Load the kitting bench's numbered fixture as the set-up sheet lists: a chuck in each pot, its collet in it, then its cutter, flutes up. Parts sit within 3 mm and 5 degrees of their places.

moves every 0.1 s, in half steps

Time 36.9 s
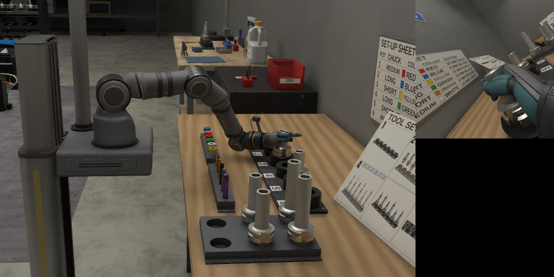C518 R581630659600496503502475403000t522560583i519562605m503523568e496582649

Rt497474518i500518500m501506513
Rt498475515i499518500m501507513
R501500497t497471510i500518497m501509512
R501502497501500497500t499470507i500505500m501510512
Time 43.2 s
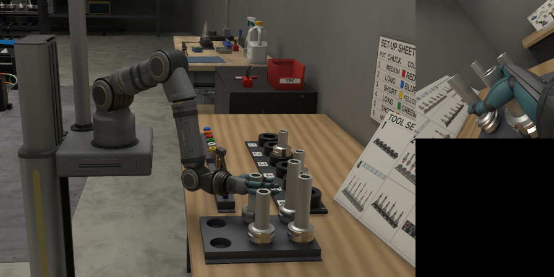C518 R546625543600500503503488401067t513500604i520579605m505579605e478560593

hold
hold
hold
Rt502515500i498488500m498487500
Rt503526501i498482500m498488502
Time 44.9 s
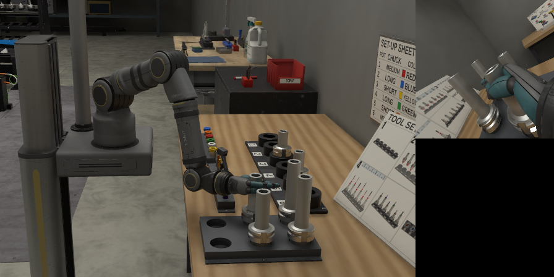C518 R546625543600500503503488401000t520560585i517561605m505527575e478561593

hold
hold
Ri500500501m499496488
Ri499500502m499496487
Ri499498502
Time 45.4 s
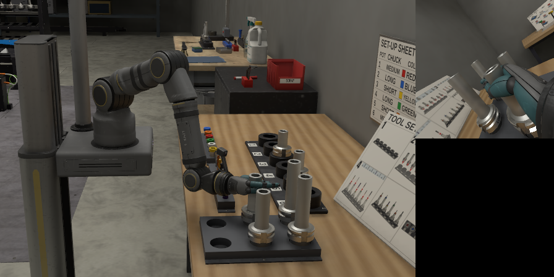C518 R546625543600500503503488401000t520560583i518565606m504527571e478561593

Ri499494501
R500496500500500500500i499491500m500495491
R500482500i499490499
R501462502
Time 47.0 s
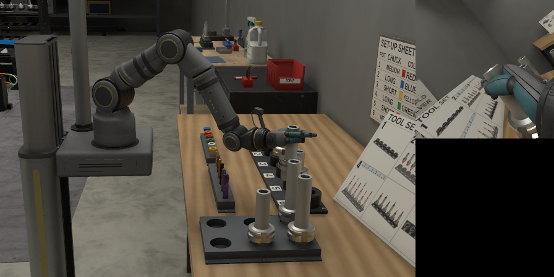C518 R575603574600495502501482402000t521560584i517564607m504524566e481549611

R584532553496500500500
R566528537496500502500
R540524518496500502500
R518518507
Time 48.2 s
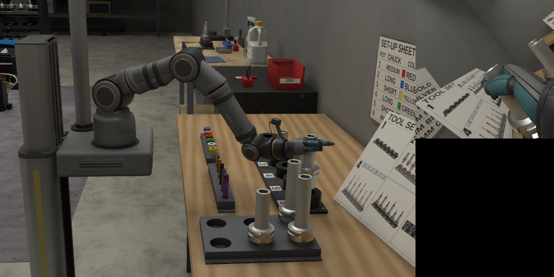C518 R587610581600495502501479402000t521560584i517564607m504524566e490562614

R500502500500500504500
R502510499498500505500
R502514499
R500514500498500505500
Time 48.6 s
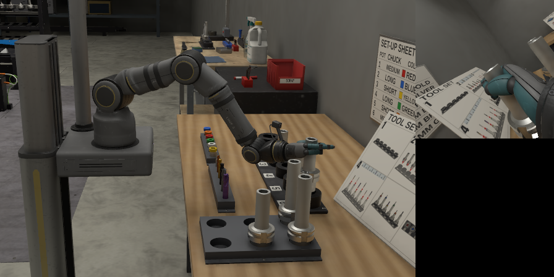C518 R588613580600496502501478402000t521560584i517564607m504524566e491564613

R498512501
R497510499
R497504499
hold
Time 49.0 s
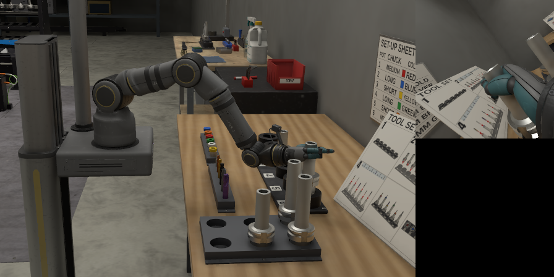C518 R588616580600496503502478403000t521560584i517564607m504524566e491566613

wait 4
R497492499
hold
hold
hold
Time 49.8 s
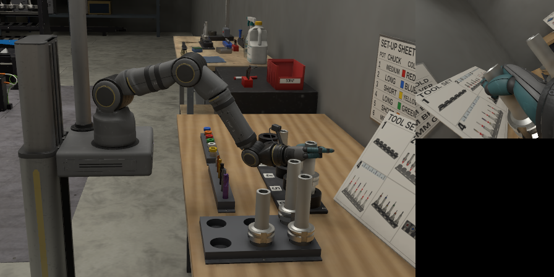C518 R587615580600496503502478403000t521560584i517564607m504524566e491566613

R498504501
R498512501
R498520501
R498522501
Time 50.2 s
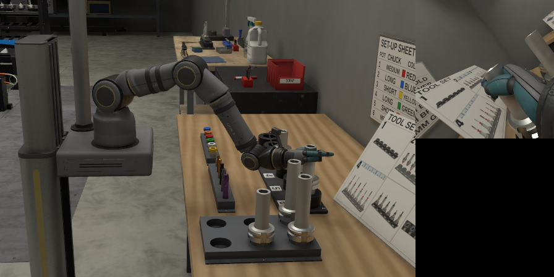C518 R587619580600496502502478403000t521560584i517564607m504524566e492568613

R498522501
R498518501
R497510499
R497502499
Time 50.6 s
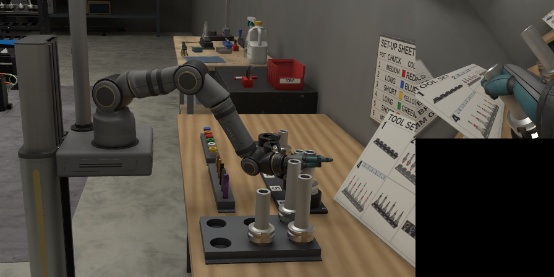C518 R587622580600496503502477403000t521560584i517564607m504524566e493571613

hold
hold
Rt498484514i500513500m500503510
Rt497473518i499519499m500506513
Rt498474515i499519498m500506513
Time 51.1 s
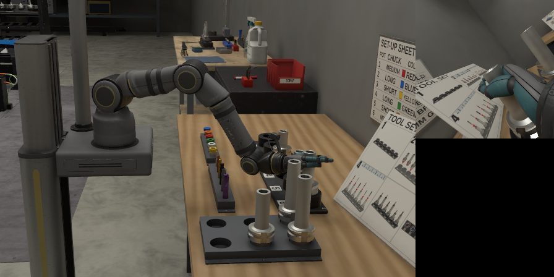C518 R587622580600497502501477403000t520543598i516579607m504528576e493571613

Rt497470509i499517495m500508512
R503504501501500497500t499471506i501502499m500510512
Rt500470503i501495500m500511511
Rt501477500i501491501m500512510
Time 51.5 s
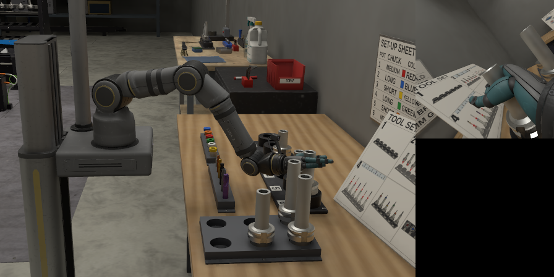C518 R587622580600496502501478402039t519510605i517582605m504540591e493571613

Rt502486499m500513509
Ri501498500m499514508
Rt501497500m499515507
Rm500516505
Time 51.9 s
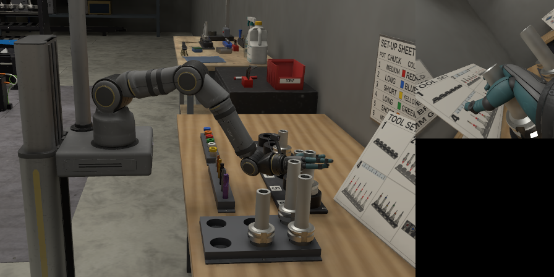C518 R587622580600496502501478402056t520500604i518579605m504557601e493571613

Rm500517504
Rm500518503
R500490500t492501500i502500500m502513502
R500474500
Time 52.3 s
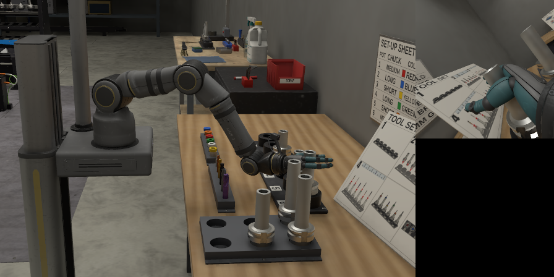C518 R587621580600496502501478402066t516500604i519579605m505577605e493571613

R502452499
R502434499t498500500m500501500
R498426496500498500500
R494426492501496502500
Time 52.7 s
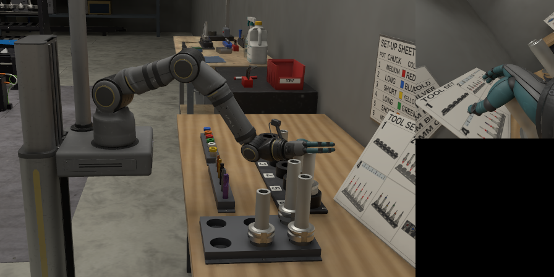C518 R587609580600496503502478402066t513500604i520579605m505578605e490563613

R483430475501494502500
R467432453503492501500
R450442430503490501500
R439452413503490503500
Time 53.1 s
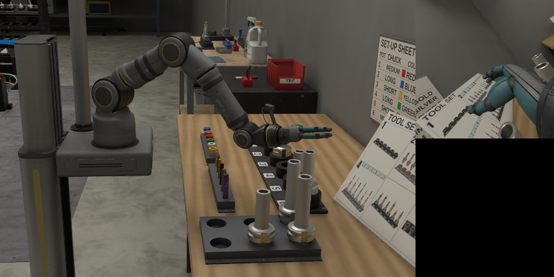C518 R580597571600497509508479402066t513500604i520579605m505578605e483551611

R433466405503490503500
R430476402503490503500
R429486400505490502500
R429496400505490502500
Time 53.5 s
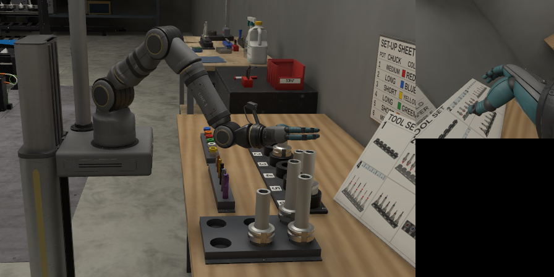C518 R567593552599498515514482403066t513500604i520579605m505578605e474546604

R429504400503490503500
R427512401503490503500
R428522402503490503500
R431534405503490501500
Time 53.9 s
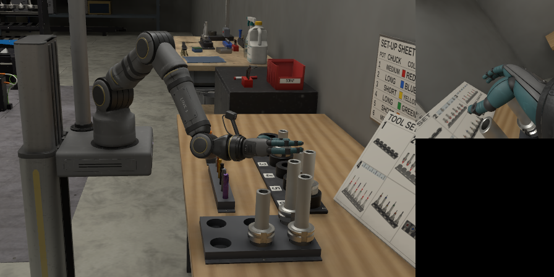C518 R553596533598499521521485403066t513500604i520579605m505578605e469548594

R440548415503490501500
R450558430503492503500
R466560451503492503500
R482552473503494501500
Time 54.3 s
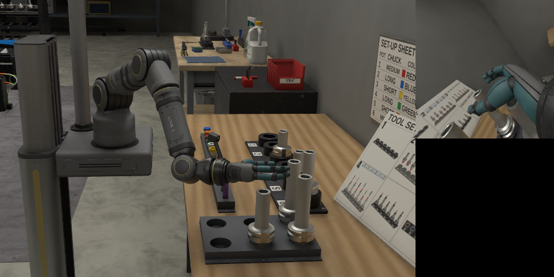C518 R544607521596500527527487405066t513500604i520579605m505578605e467558585

R492536491
R499518498
hold
hold
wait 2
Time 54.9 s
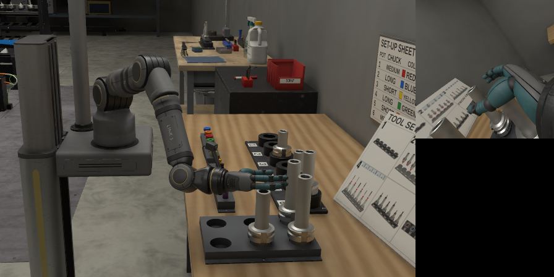C518 R544611520596500528528488405066t513500604i520579605m505578605e467563582

hold
R501500502
R503500501
R503500501
hold
R501500502
hold
R501502502
R501514502
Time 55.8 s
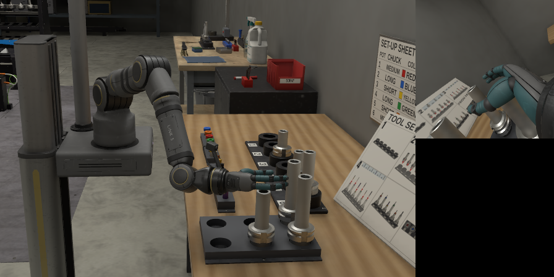C518 R544611520596500528528488405066t513500604i520579605m505578605e467563582

R500530500
R500546500
R502554499
R505552502
